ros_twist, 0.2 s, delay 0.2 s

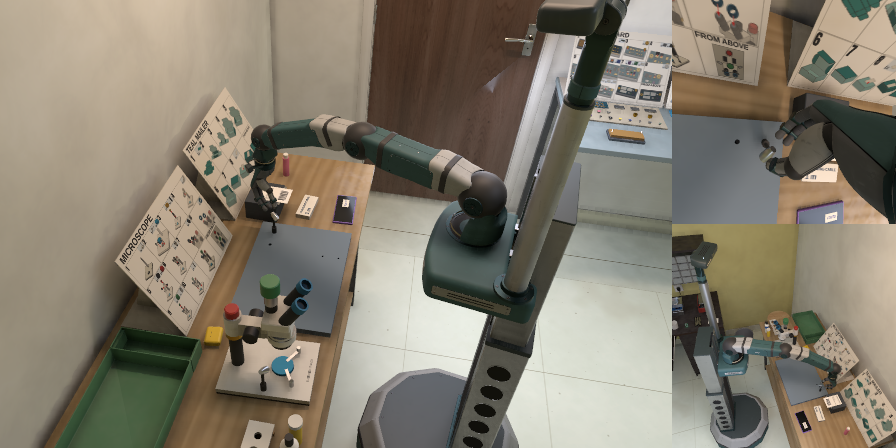R 691 -138 123, -54 26 -80, 72 -34 -60, 32, tips 15 23 124, 24 70 125, 6 70 125. Base. Camera 42 1157 1321, 23 -71 -66, -94 -34 4

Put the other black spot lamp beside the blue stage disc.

twist: {linear: {x: 0.001, y: 0.000, z: 0.006}, angular: {x: 0.00, y: 0.00, z: 0.00}}
gripper: {position: 0.032}
thumb: {thumb_x: 0.000, thumb_y: 0.000, thumb_z: 0.000}
index: {index_x: 0.000, index_y: 0.000, index_z: 0.000}
middle: {middle_x: 0.000, middle_y: 0.000, middle_z: 0.000}
cmd_vel: {linear: {x: 0.000, y: 0.000}, angular: {z: 0.00}}
